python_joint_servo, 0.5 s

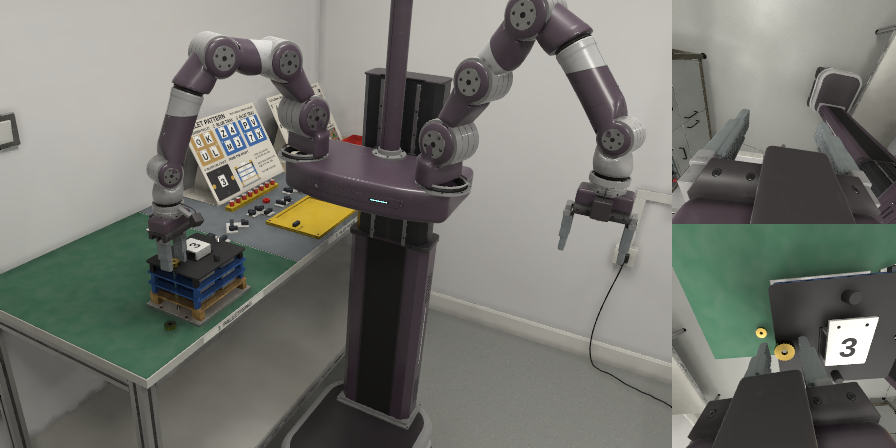R joints 23 30 41 88 1 22 61, 405 -331 147, 0 0 -100, -99 -10 0, 42. L joints 72 24 -2 118 0 41 -72, 174 529 324, 0 0 -100, 0 -100 0, 94. Torso joints 847. Base. Camera 1266 546 817, -80 -42 -43, -48 88 4
right.servo_j([0.396, 0.516, 0.713, 1.531, 0.009, 0.379, 1.066])
right.gripper.move(0.042)
left.servo_j([1.249, 0.418, -0.042, 2.055, 0.000, 0.711, -1.249])
left.gripper.move(0.094)
torso.move(0.847)
base.move(0.000, 0.000, 0.000)

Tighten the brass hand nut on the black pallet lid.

right.servo_j([0.394, 0.518, 0.711, 1.529, 0.003, 0.384, 0.450])
